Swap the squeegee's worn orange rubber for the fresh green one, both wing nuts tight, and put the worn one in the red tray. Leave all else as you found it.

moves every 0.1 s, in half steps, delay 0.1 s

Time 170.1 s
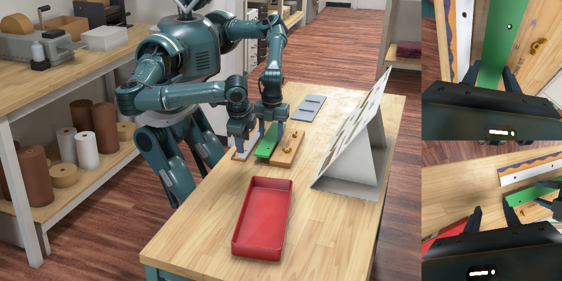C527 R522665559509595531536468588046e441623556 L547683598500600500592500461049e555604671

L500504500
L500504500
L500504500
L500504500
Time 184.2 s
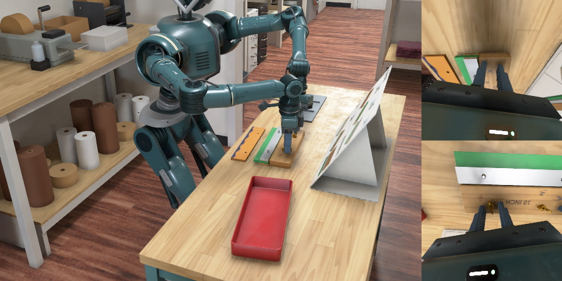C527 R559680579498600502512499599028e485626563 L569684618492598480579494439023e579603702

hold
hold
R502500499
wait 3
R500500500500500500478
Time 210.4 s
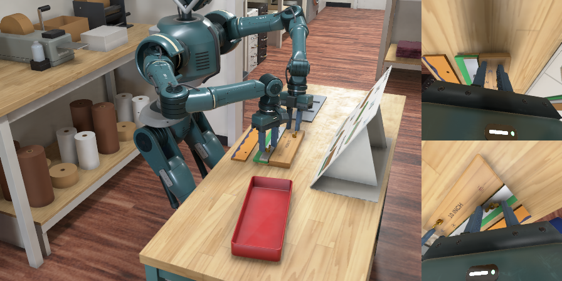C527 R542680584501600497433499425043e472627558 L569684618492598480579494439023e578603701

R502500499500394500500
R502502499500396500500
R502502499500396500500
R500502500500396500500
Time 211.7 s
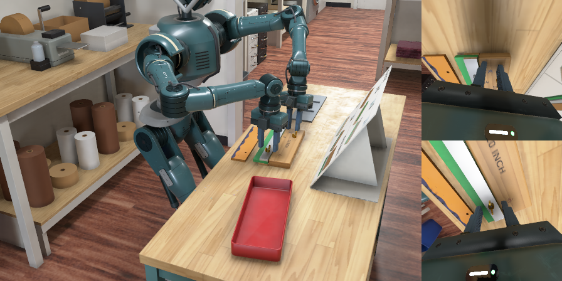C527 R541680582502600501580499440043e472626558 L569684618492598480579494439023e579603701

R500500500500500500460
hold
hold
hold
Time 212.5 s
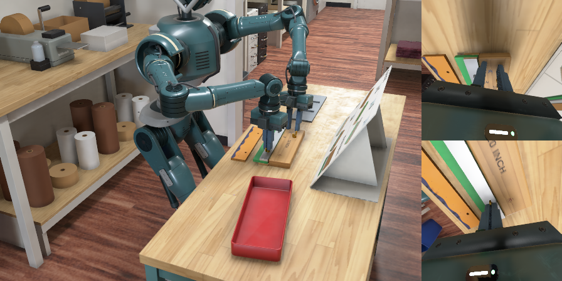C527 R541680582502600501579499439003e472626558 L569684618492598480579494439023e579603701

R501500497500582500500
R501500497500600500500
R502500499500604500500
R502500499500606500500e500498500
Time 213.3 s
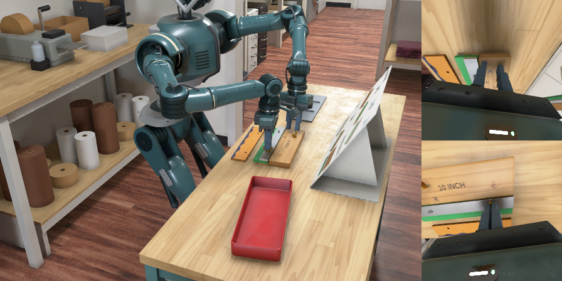C527 R542680584501600498454499411003e472628558 L569684618492598480579494439023e579602701

R502502499500604500500
R502502499500604500500e500500500
R502502499500604500500
R501502497500604500500
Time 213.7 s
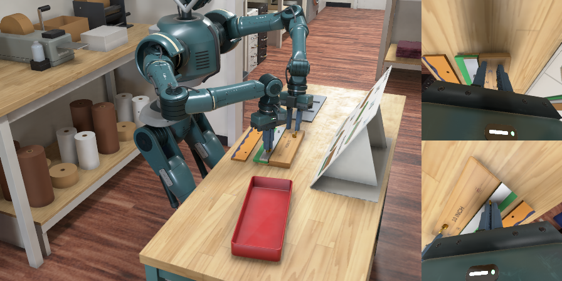C527 R543680584500600498402499479003e472628558 L569684618492598480579494439023e579602701

R501502497500606500500
R501502497500606500500
R502502499500598500500e502496499
R502500499500560500500
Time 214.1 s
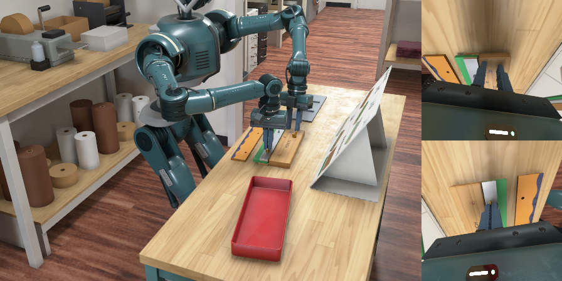C527 R544680583498600499415499553003e472629558 L569684618492598480579494439023e579603701

hold
R502500499500504500500
hold
hold
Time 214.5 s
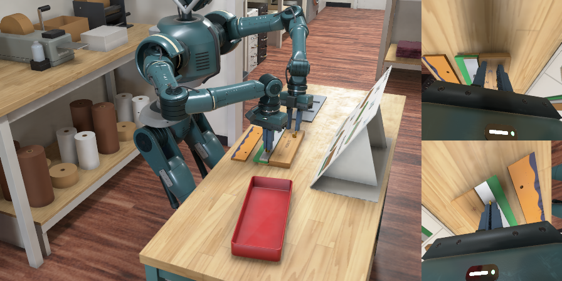C527 R545680583498600499421499561003e472628558 L569684618492598480579494439023e578603702

R502500499500500500540
hold
hold
R500502500
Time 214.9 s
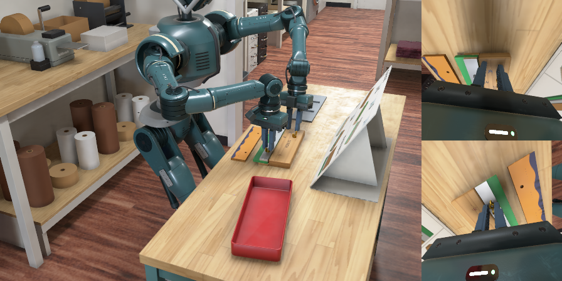C527 R545680583498600499421499561026e472628558 L569684618492598480579494439023e578603702

hold
hold
R500502500500492500500
R500502500500456500500
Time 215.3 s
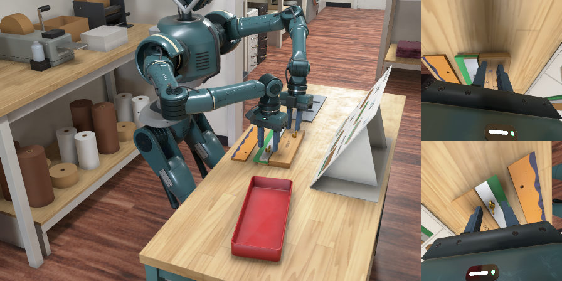C527 R545680583498600499420499560043e472628558 L569684618492598480579494439023e578603702

R499502498500418500500
R501502497500400500500
R502500499500396500500
R503500501500394500500
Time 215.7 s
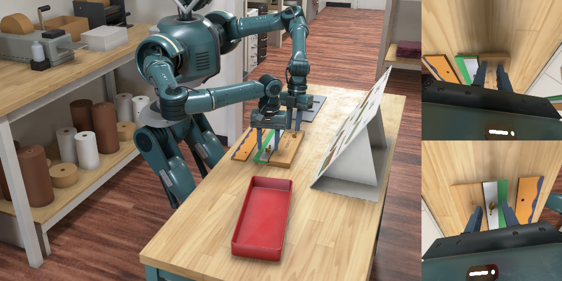C527 R544680584499600498400499504043e471628558 L569684618492598480579494439023e578603702

R501500502498394501500
R500500500498396501500
R500500500500396500500
R502500499500396500500e497494499
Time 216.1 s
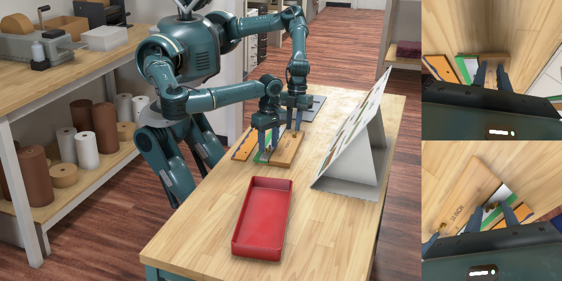C527 R542680584501600497427499432043e472628558 L569684618492598480579494439023e578603702

R502500499500396500500
R502500499500396500500
R500502500500396500500
R500500500500396500500
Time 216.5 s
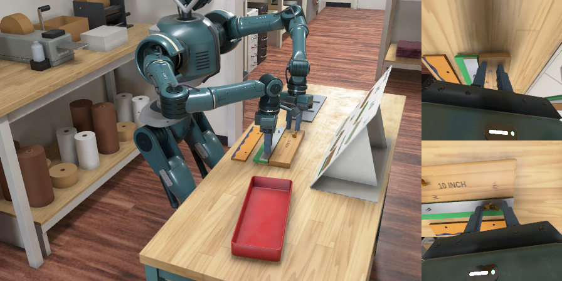C527 R541680584503600499506499400043e472627558 L569684618492598480579494439023e579603701

R502500499500396500500
R502502499501396502500e502490499
R500502500501404502500
R500500500500440500500
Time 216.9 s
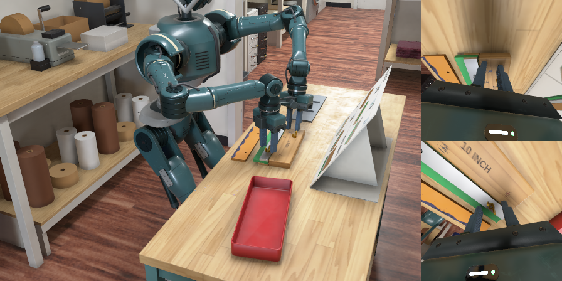C527 R541680582502600501568499426043e472626558 L569684618492598480579494439023e578603702

R502500499500478500500
R502500499
hold
R500500500500500500460
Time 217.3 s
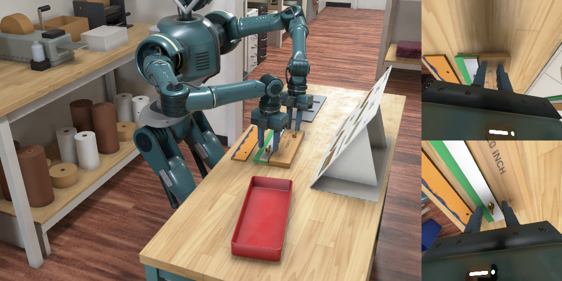C527 R541680582502600501580499440043e472626558 L569684618492598480579494439023e578603702

R500500500500500500460
R502502499500500500461
hold
hold
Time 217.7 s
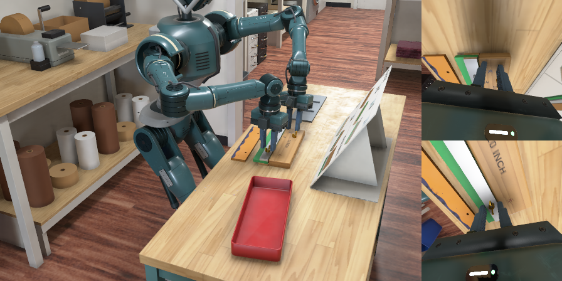C527 R541680582502600501580499440017e472626558 L569684618492598480579494439023e578603702

R500500500
hold
hold
R502500499500508500500
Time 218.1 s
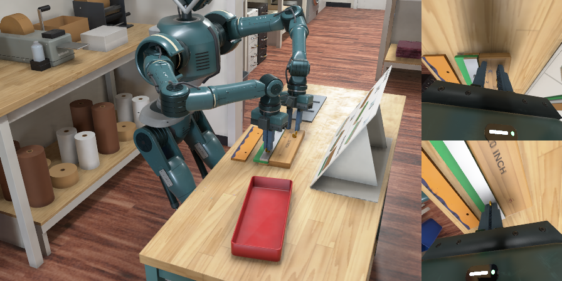C527 R541680582502600501580499440003e472626558 L569684618492598480579494439023e578603702

R502500499500544500500
R502500499500584500500
R500500500500600500500
R500500500500604500500
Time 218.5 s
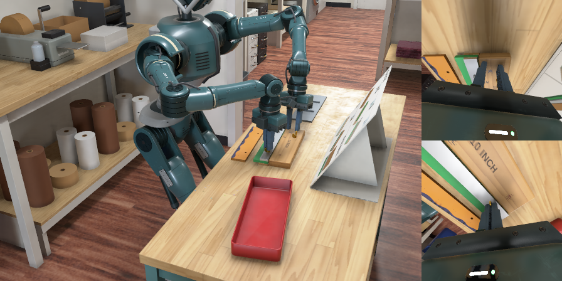C527 R541680583502600500548499412003e472627558 L569684618492598480579494439023e578603702

R500500500500604500500
R500500500500604500500
R500498500500604500500
R500498500500604500500e497496499
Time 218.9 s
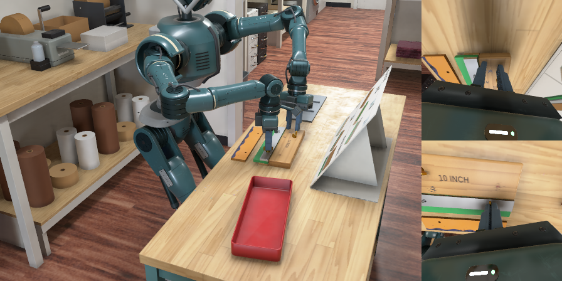C527 R542680584502600498473499404003e472628558 L569684618492598480579494439023e578603702

R500498500500604500500
R500498500500606500500
R500498500500606500500
R500498500500604500500
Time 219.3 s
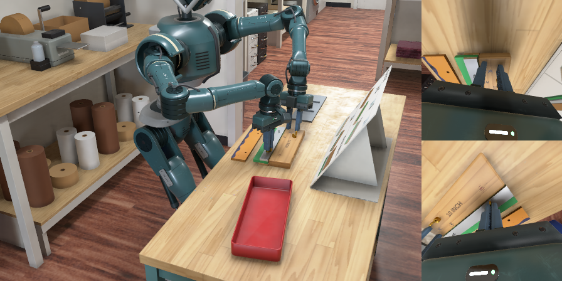C527 R543680584500600498408499460003e472628558 L569684618492598480579494439023e578603701

R500498500500604500500
R500498500500604500500
R500498500500604500500
R502498499500598500500e500498500
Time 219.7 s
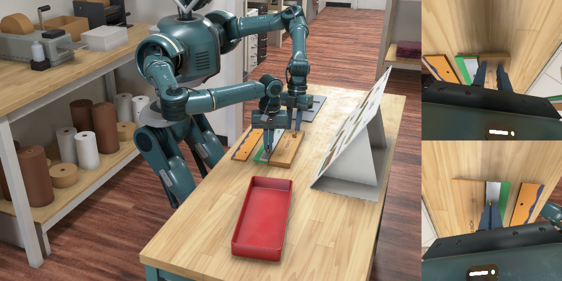C527 R544680584498600498404499527003e472629558 L569684618492598480579494439023e578603701

R502498499500562500500
hold
hold
hold
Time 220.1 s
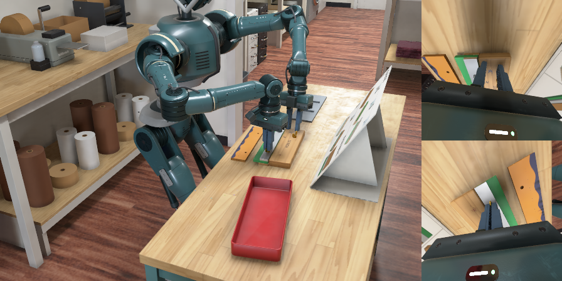C527 R545680583498600499420498560003e472629559 L569684618492598480579494439023e579602701

hold
R502498499499500498540
hold
hold
hold
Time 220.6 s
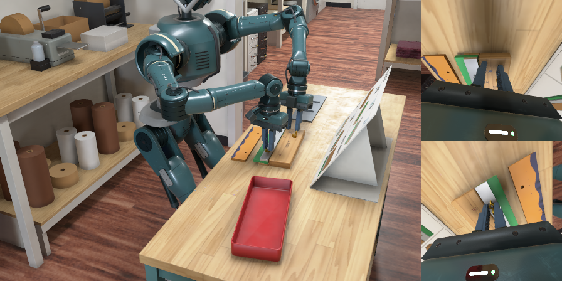C527 R545680583498600499420499560020e471629558 L569684618492598480579494439023e579602701

hold
hold
R500502500
hold
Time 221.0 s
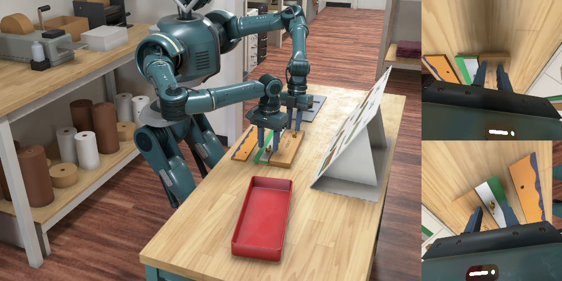C527 R545680583498600499420499560043e471629558 L569684618492598480579494439023e579602701

R500502500501494502500
R500502500501458502500
R500500500500418500500
R500500500500398500500
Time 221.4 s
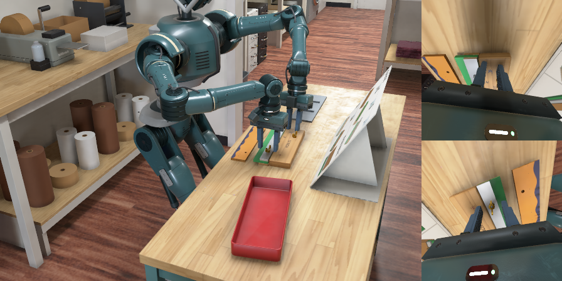C527 R544680584498600499405499533043e472629558 L569684618492598480579494439023e579602701

R500500500500396500500
R502500499500396500500
R502500499500396500500
R500500500500396500500e499488498
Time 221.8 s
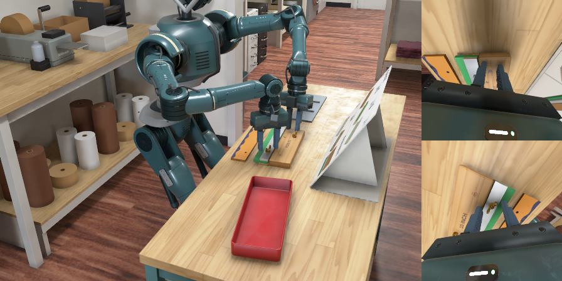C527 R543680584500600498410499456043e472628558 L569684618492598480579494439023e579602701

R500500500500396500500
R500500500500396500500
R502502499500396500500
R502502499500396500500
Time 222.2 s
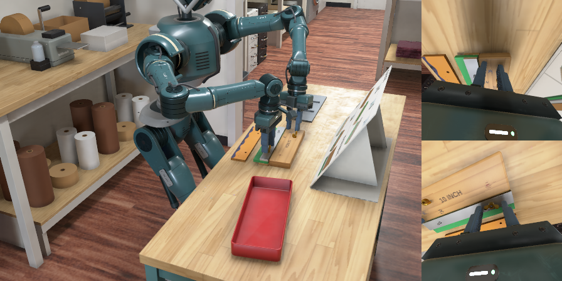C527 R541680584501600498467499405043e472627558 L569684618492598480579494439023e578603701

R500502500500396500500
R500500500500396500500
R500500500502396499500
R500500500502396499500
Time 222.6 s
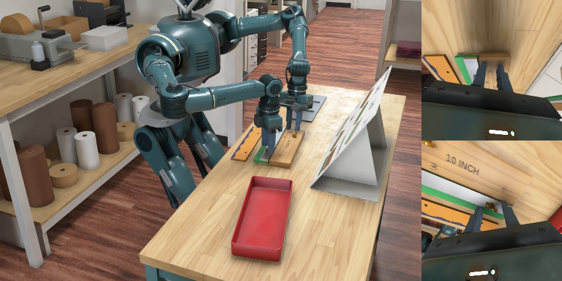C527 R541680583503600501552499415043e471627558 L569684618492598480579494439023e578603701

R502500499500402500500
R502500499500438500500
hold
hold
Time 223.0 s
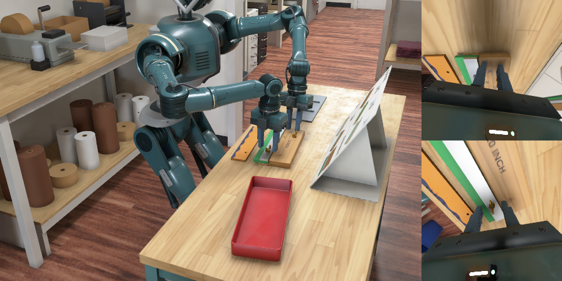C527 R541680582502600502580499440043e471627558 L569684618492598480579494439023e579603701

hold
R500500500500500500460
R500500500500500500460
R502502499500500500460
R502502499
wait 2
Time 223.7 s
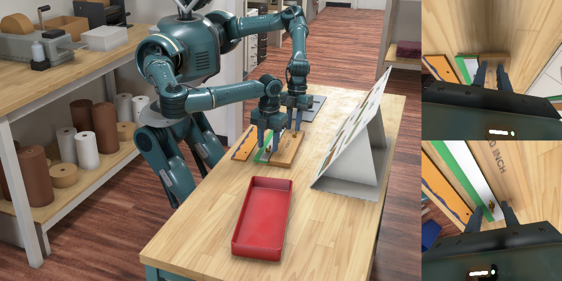C527 R541680582502600502580499440035e471627558 L569684618492598480579494439023e579603701

R500500500500500500461
hold
hold
hold
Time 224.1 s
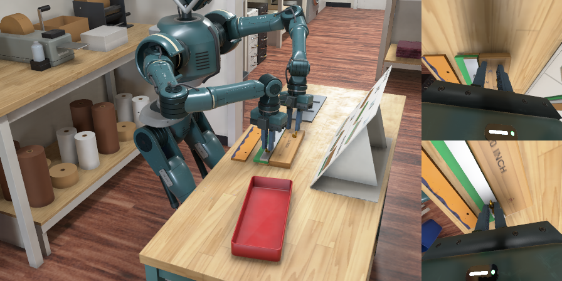C527 R541680582503600501580499440004e471627558 L569684618492598480579494439023e578603701

hold
hold
R500500500500524500500e503494501
R500502500500566500500
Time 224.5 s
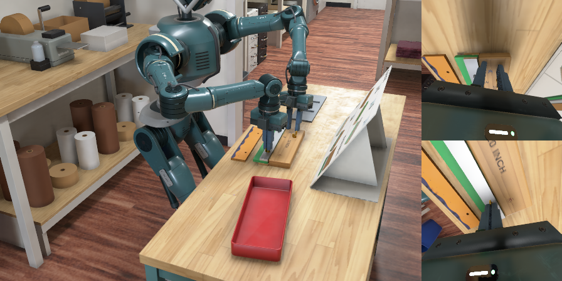C527 R541680582503600501575499434003e471626558 L569684618492598480579494439023e579602701

R500502500500594500500
R502502499501602502500
R502502499501580502500
R502502499500540500500
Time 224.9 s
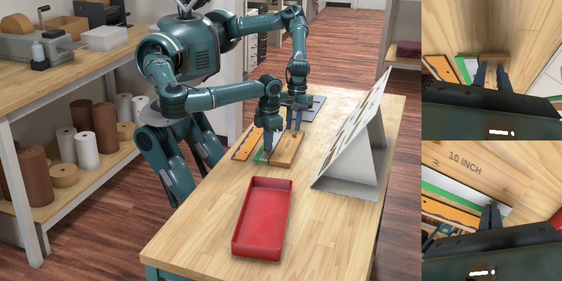C527 R541680583503600500518499402003e471627558 L569684618492598480579494439023e579602701

hold
hold
R502502499500542500500
R502502499500580500500e502494499
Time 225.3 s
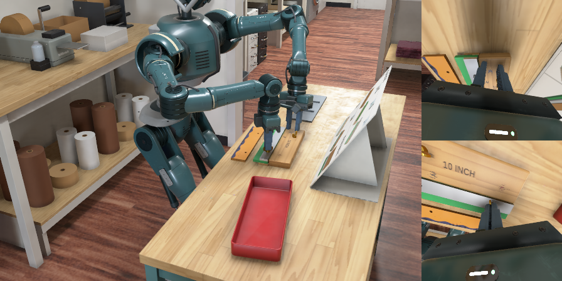C527 R541680584503600499501499400003e471627558 L569684618492598480579494439023e579602701

R502502499500560500500
hold
R502502499500504500500
hold
